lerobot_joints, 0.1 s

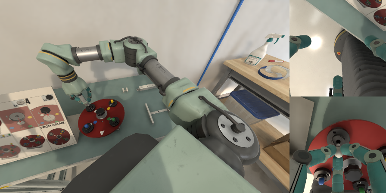R joints 98 15 -92 83 -118 110 -24, 533 -33 139, 0 0 -100, -56 -83 0, 9, tips 0 -11 147, 12 7 147, -11 6 147. L joints 119 57 -99 111 -112 122 -38, 426 301 240, 0 0 -100, 64 -77 0, 94, tips 0 55 147, 48 -27 147, -48 -27 146. Torso joints 317. Base. Camera 86 -51 531, 51 -45 -73, -66 -75 0
{"right_j1.pos": 98.1, "right_j2.pos": 14.9, "right_j3.pos": -92.2, "right_j4.pos": 83.3, "right_j5.pos": -118.2, "right_j6.pos": 110.4, "right_j7.pos": -23.7, "right_grip.pos": 6, "right_thumb_x.pos": 0.0, "right_thumb_y.pos": -11.0, "right_thumb_z.pos": 146.8, "right_index_x.pos": 11.8, "right_index_y.pos": 6.9, "right_index_z.pos": 147.1, "right_middle_x.pos": -10.6, "right_middle_y.pos": 6.2, "right_middle_z.pos": 146.7, "left_j1.pos": 119.0, "left_j2.pos": 56.8, "left_j3.pos": -98.9, "left_j4.pos": 111.0, "left_j5.pos": -112.2, "left_j6.pos": 122.3, "left_j7.pos": -38.0, "left_grip.pos": 66, "left_thumb_x.pos": 0.0, "left_thumb_y.pos": 55.1, "left_thumb_z.pos": 146.8, "left_index_x.pos": 47.7, "left_index_y.pos": -27.1, "left_index_z.pos": 146.9, "left_middle_x.pos": -47.6, "left_middle_y.pos": -27.4, "left_middle_z.pos": 146.3, "t1.pos": 316.6, "forward.pos": 0.0, "left.pos": 0.0, "turn_left.pos": 0.0}

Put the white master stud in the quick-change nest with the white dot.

{"right_j1.pos": 97.9, "right_j2.pos": 15.0, "right_j3.pos": -92.3, "right_j4.pos": 83.4, "right_j5.pos": -118.3, "right_j6.pos": 110.3, "right_j7.pos": -23.6, "right_grip.pos": 0, "right_thumb_x.pos": 0.0, "right_thumb_y.pos": 0.5, "right_thumb_z.pos": 140.9, "right_index_x.pos": -3.2, "right_index_y.pos": -2.0, "right_index_z.pos": 138.0, "right_middle_x.pos": 3.3, "right_middle_y.pos": -1.9, "right_middle_z.pos": 138.7, "left_j1.pos": 119.0, "left_j2.pos": 56.8, "left_j3.pos": -98.9, "left_j4.pos": 111.0, "left_j5.pos": -112.2, "left_j6.pos": 122.3, "left_j7.pos": -38.0, "left_grip.pos": 66, "left_thumb_x.pos": 0.0, "left_thumb_y.pos": 55.0, "left_thumb_z.pos": 146.9, "left_index_x.pos": 47.9, "left_index_y.pos": -27.3, "left_index_z.pos": 147.0, "left_middle_x.pos": -48.3, "left_middle_y.pos": -27.1, "left_middle_z.pos": 146.3, "t1.pos": 316.7, "forward.pos": 0.0, "left.pos": 0.1, "turn_left.pos": 0.0}
